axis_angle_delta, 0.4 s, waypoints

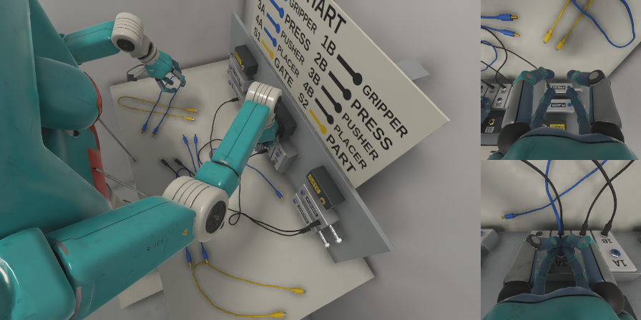R 512 -16 131, 18 0 -98, 70 71 13, 9, tips 0 -9 120, 9 0 121, 0 13 123, -14 0 123. L 333 280 161, 43 -1 -90, -64 70 -31, 31, tips 0 22 123, 22 0 123, 0 -22 123, -22 0 123. Base. Camera 237 -331 764, 26 40 -88, 91 -40 9

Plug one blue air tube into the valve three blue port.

right position: -1.2 0.0 1.7; rotation: 0.39 0.07 -0.92 1.9; gripper: 3.1; thumb: 0.0 -1.3 0.3; index: 1.3 0.0 0.2; middle: 0.0 0.9 0.0; ring: -0.8 0.0 0.1
left position: 0.0 0.0 0.0; gripper: 3.1; thumb: 0.0 0.1 0.0; index: 0.0 0.0 0.0; middle: 0.0 0.0 0.0; ring: 0.0 0.0 0.0
base: 0.0 0.0 0.0
